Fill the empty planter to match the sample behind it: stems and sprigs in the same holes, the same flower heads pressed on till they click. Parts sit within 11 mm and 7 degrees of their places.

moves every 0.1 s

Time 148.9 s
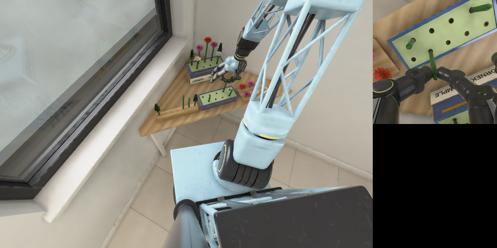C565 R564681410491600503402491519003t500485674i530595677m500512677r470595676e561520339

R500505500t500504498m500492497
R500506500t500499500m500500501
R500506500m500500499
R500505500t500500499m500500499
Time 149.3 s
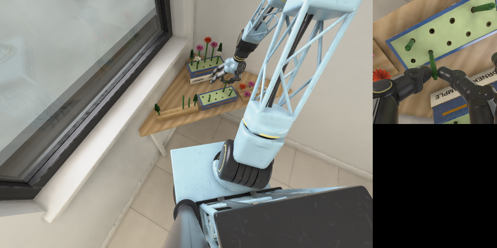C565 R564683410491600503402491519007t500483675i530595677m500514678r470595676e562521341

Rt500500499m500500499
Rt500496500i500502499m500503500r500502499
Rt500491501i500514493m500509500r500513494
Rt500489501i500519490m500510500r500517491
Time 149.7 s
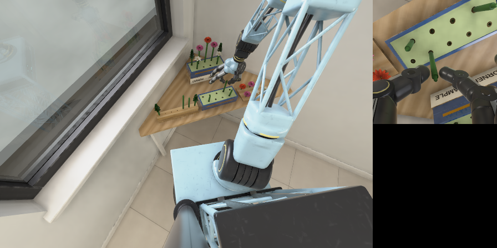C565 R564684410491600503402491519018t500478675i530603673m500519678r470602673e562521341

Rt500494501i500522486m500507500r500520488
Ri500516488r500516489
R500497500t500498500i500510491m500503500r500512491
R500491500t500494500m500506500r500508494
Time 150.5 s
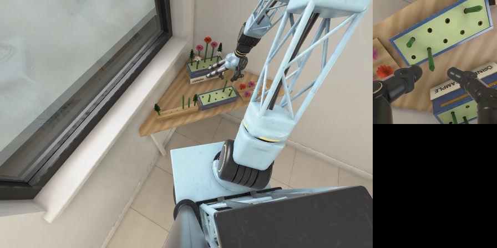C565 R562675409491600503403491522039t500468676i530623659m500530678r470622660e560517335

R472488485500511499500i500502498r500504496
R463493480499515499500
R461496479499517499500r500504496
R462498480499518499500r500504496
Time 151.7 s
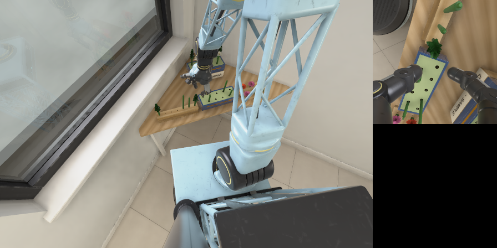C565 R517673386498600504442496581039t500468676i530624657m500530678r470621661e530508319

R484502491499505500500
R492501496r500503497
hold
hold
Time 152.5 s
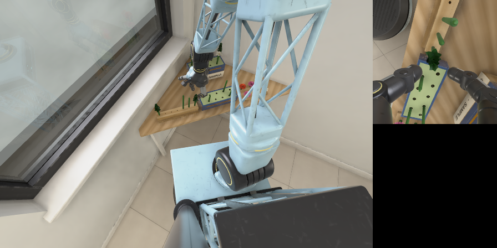C565 R514676383498600503444496583039t500468676i530624657m500530678r470617663e527509319

R500518499r500503497
R500518499t500503500m500498500r500508493
R500513500t500504500m500496500
R501507500t500504500
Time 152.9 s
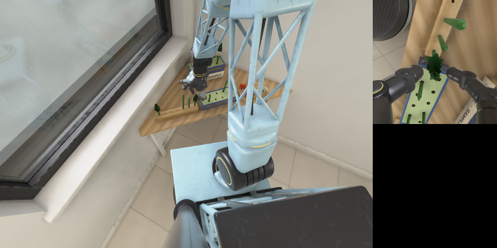C565 R514682383498600503444497583034t500470676i530624657m500528678r470621661e526512325

R500503500t500504500m500496500
R500502500t500504500m500496500
Rt500504500m500496500
Rt500504500m500496500
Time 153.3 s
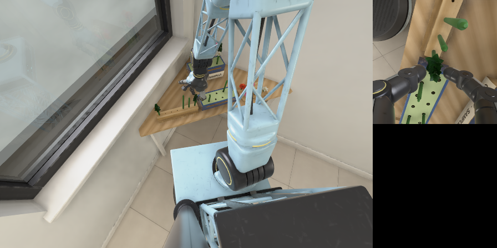C565 R514683383498600503444496583025t500475676i530624657m500523678r470622660e525512326

Rt500504500m500496500
Rt500504500m500496500
Rt500504500m500496500
Rt500503499m500495498
Rt500514494i500495504m500477490r500499500
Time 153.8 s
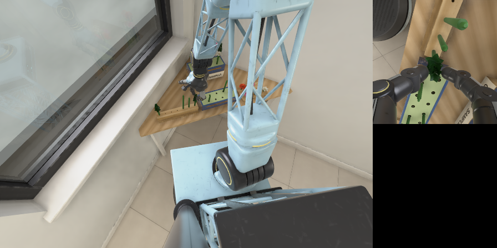C565 R514683383498600503444496583019t500478676i530624657m500520678r470622660e525512326

Rt500524489i500493506m500462480r500496503
R500498500t500528486i500493506m500458476r500493505
R500493500t500529486i500492506m500458476r500494504
R500487500i500492506r500496503
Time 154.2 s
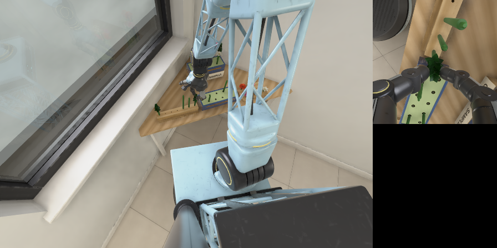C565 R514682383498600503444496583015t500479675i530618663m500518677r470612668e526512325

R500480500t500524489i500492506m500464481r500499501
R501472500t500519492i500492505m500471486r500498501
R501461500t500514495i500492505m500479491
R502455499i500492505r500499501
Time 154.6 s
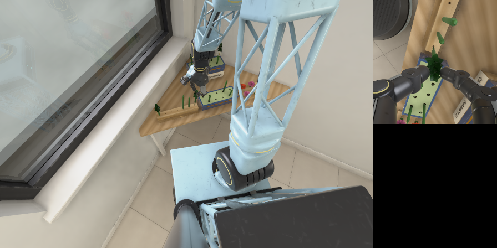C565 R514670383498600503444496583015t500479675i530606671m500518677r470605672e529507314

R506457498499501500500t500517493i500492505m500474488r500498501
R516464500499503500500t500521491i500494503m500470485
R532473503500504500500t500524489i500498501m500466482r500499500
R544481506500504500500t500526487m500462479r500499501
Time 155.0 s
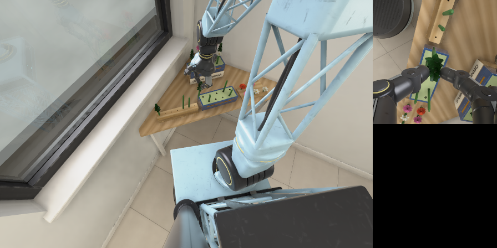C565 R521654383498600504447496585015t500479675i530599675m500518677r470604673e535502301

R550488511499505500500t500529486i500499500m500458476r500498501
R551493516499506499500t500527487m500460478
R550497519499506499500r500501499
R549499522500506499500t500528486i500497501m500458476r500499500
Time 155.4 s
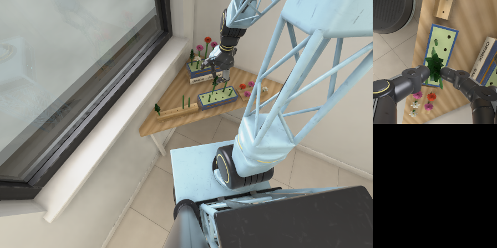C565 R542651389498600503454496589015t500480675i530598675m500518677r470602674e540502302

R548501525500506499500t500526487i500496501m500460478r500498501
R546503527500506499500t500521491i500495502m500467484r500495502
R544503529500506499500t500516494i500495502m500475489r500494503
R542505531501506500500t500512496i500497501m500481493
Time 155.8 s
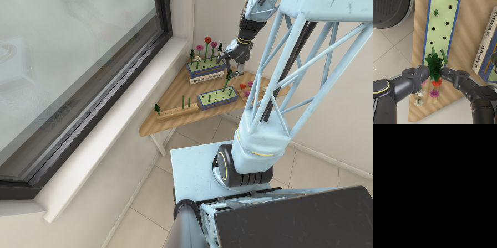C565 R562651400498600502462497592015t500480675i530592677m500518677r470598675e543506314

R537507533501505500500i500500501m500481492r500497501e504513534
R530509530501503499500t500516494i500502499m500476490
R518512524500502499500t500519492i500502499m500472487
R509518515t500522490i500502499m500468483
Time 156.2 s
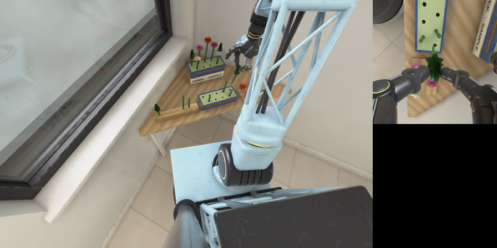C565 R575655412498600503467497594015t500480675i530593677m500518677r470595676e545512327

R503526507i500501500m500468484r500499500
R500529501t500518492m500472487r500498501
R499526499r500499500
R500518499t500521491m500468484
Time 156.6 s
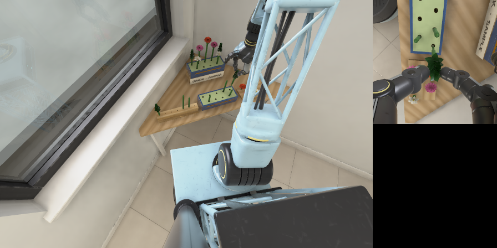C565 R576666414499600502467497594015t500480675i530594677m500518677r470593677e546516336

Rt500524489m500464481r500501500
R500501500t500520491i500499500m500470485r500499500
R500499500501500500500t500514494i500497501m500478490r500497501
R500500500t500512495i500498500m500481492r500498501
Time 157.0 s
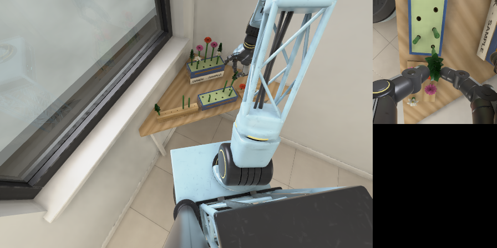C565 R576668414499600503467497594015t500480675i530592677m500518677r470592677e546517337

Ri500501500r500501500
R500501500i500502499
R501503500
R502505500
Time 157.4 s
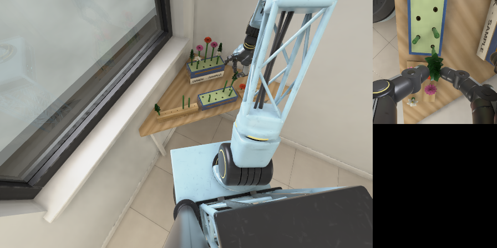C565 R576669414499600503467496594015t500479675i530593677m500518677r470593677e547517337

R502505500i500501499r500501499
R501505500
R500505500
R500506500
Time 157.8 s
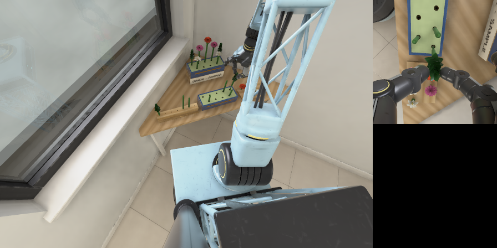C565 R577671414499600503467496594015t500479675i530594676m500518677r470594676e547518338

R500506500
R500506500
R500505500
R500506500
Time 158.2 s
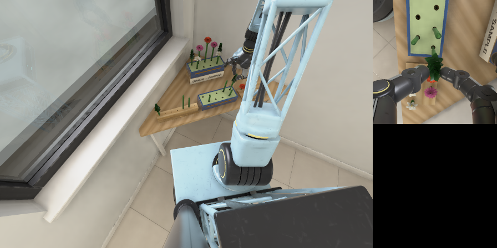C565 R577674414499600503467496594015t500479675i530594676m500518677r470594676e547519340

R500506500
R500506500
R500505500
R500505500
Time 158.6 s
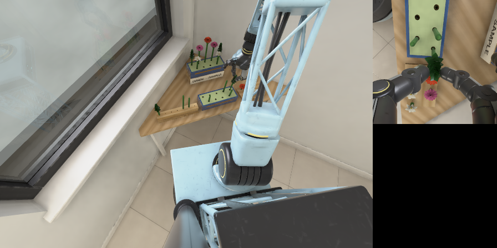C565 R576676414499600503467496594015t500479675i530594676m500518677r470594676e548520342

R501506500t500512496m500483494
R501506500t500505498m500492497
R500506499t500499500m500499500
R500506499m500501500
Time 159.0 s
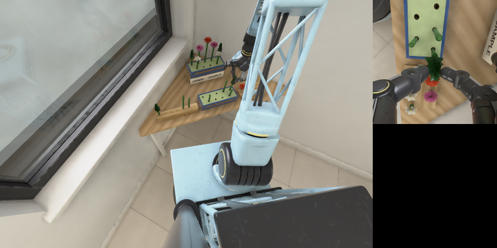C565 R577679414499600503467496594017t500479675i530594676m500519678r470594676e548521343

R500505500t500499500
R500503500
Rt500498500i500504498m500502500r500504498
Rt500494500i500509496m500506500r500509496
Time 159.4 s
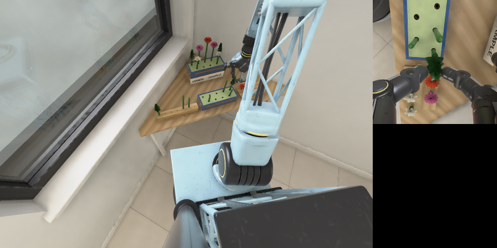C565 R577680414499600503467496594020t500477675i530595676m500520678r470594676e549522344

Rt500489500i500519490m500511500r500516492
Rt500491500i500517490m500509500r500517490
R500500500t500495500i500515490m500505500r500516489
R500499500i500512491r500513490
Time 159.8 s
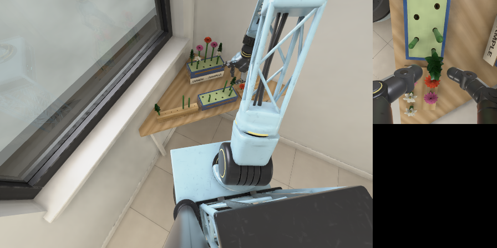C565 R577680414499600504467496594039t500468675i530614665m500530678r470613666e549522344

R500494500i500509493r500509493
R500487500i500507495r500506496
R499480500r500504498
R498478499500501500500r500502498
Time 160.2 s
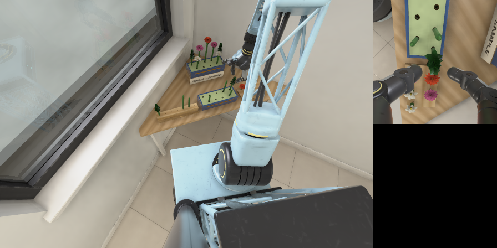C565 R576676414499600504467496594039t500468676i530624657m500530678r470624658e548519341

R488481494500502500500
R475488488500503500500t500501500m500499500
R462494482500504500500t500504500m500496500
R455499478501506500500
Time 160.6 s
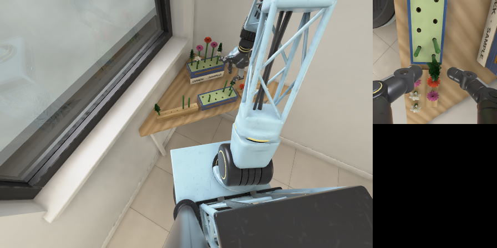C565 R569670410499600504471496596038t500468676i530625657m500530678r470619662e543515333

R452502477501507500500t500504500m500496500
R450503476501507501500t500501500m500499500
R450504476501507501500t500506499i500499501m500491498r500504496
R451505476501508501500t500500501i500500499m500499500r500506495
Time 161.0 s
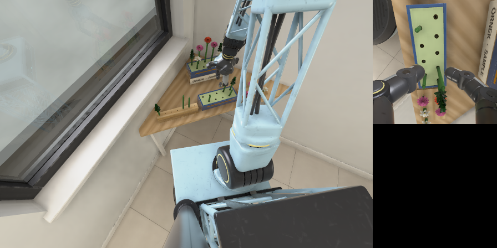C565 R546671399499600506482494598029t500472675i530624657m500525678r470619662e534511325

R451506476501508500500t500501500m500499500
R451506477501507500500t500509497i500498502m500488496r500503497e475497486
R450506477501507501500t500501500i500503497m500501501r500503497e475498486
R451507476501507501500t500503499i500503497m500496499r500501499
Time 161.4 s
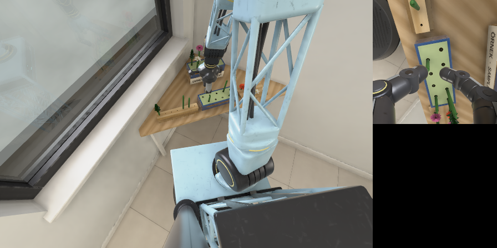C565 R525674390500600508493492599016t500478674i530621661m500517676r470623659e524509319

R454507477500506501500t500497502i500504496m500507503r500502498
R458506480500505501500i500505496m500504501
R468505484500503500500
R478505489500502500500
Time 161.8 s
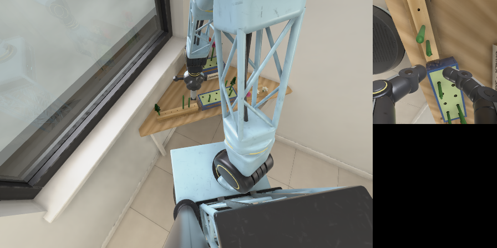C565 R508676382501600509501491600025t500475676i530624658m500523678r470624657e515510314

R488503494i500501499
hold
hold
hold
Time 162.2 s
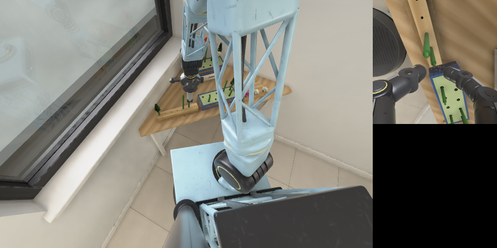C565 R505677380500600509502491600025t500475676i530625657m500523678r470625657e513510314

R499505501
R498511501
R498517500
R500518500t500502500m500499500
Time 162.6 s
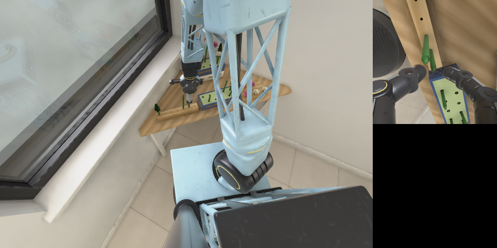C565 R504681380500600509502491600025t500475676i530625657m500523678r470625657e511512318

R501514500t500506500m500496500
R500509500
R500505500t500506500m500496500
R500503500t500506500m500496500
